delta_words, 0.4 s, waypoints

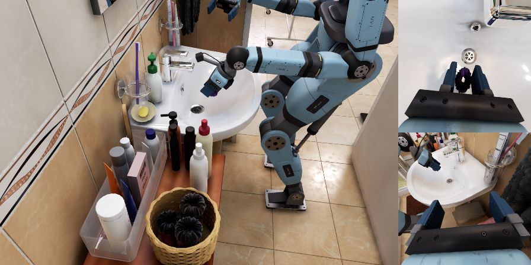R 93 477 1303, -53 33 -78, -84 -11 53, 94. L 34 606 901, -54 82 19, 32 0 95, 32. Camera 701, 0 67 74, 100 0 0

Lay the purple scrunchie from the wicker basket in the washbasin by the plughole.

R right 0 L left 11 down 35 near 2 tipright 1 close 2
